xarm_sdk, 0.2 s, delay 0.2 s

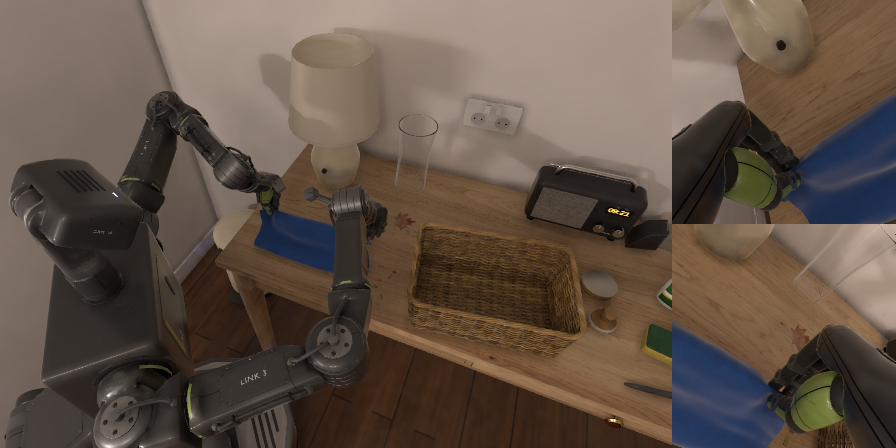R 546 100 108, -1 -1 -100, 72 69 -2, 0, tips 16 34 124, 21 50 125, 3 48 126, -12 47 122, -28 49 109. L 365 276 106, -2 -2 -100, -69 -73 3, 1, tips 15 -32 124, 21 -49 125, 4 -48 126, -13 -47 122, -27 -49 110. Camera 263 -506 863, 23 64 -73, 93 -36 -3
right.set_servo_cartesian([546.1, 99.7, 107.6, -178.9, 0.0, 133.6])
right.set_gripper_position(0)
right.move_thumb(16.3, 33.7, 124.0)
right.move_index(21.5, 49.6, 125.4)
right.move_middle(3.0, 47.8, 125.7)
right.move_ring(-12.2, 46.9, 121.5)
right.move_little(-27.8, 49.2, 108.7)
left.set_servo_cartesian([365.4, 275.8, 105.5, 178.2, -0.1, -43.5])
left.set_gripper_position(8)
left.move_thumb(15.1, -32.3, 124.1)
left.move_index(21.2, -48.6, 125.1)
left.move_middle(4.0, -47.6, 125.6)
left.move_ring(-12.7, -47.0, 121.8)
left.move_little(-27.3, -49.0, 109.6)

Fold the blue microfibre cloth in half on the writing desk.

right.set_servo_cartesian([588.2, 141.7, 76.2, -192.9, 0.3, 130.7])
right.set_gripper_position(2)
right.move_thumb(20.3, 74.0, 102.8)
right.move_index(17.6, 25.2, 111.9)
right.move_middle(5.8, 35.1, 118.6)
right.move_little(-27.7, 49.2, 108.8)
left.set_servo_cartesian([406.2, 318.7, 74.7, 192.5, -0.1, -45.2])
left.set_gripper_position(0)
left.move_thumb(21.1, -73.9, 102.0)
left.move_index(18.0, -24.8, 112.8)
left.move_middle(5.3, -35.5, 118.5)
left.move_ring(-12.7, -46.9, 121.8)
left.move_little(-27.2, -49.0, 109.6)
